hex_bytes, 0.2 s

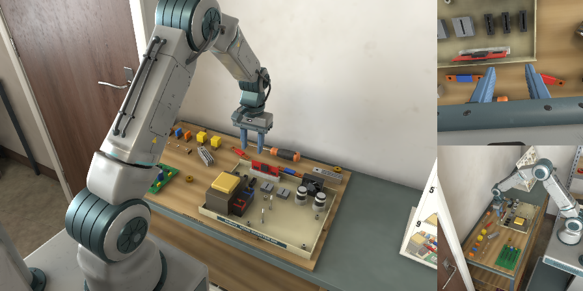R 90 596 837, 1 100 -4, -86 3 51, 42. Base. Camera 702, -1 57 82, 100 2 0

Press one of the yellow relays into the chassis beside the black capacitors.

737A517F67D47E98049DC800800800
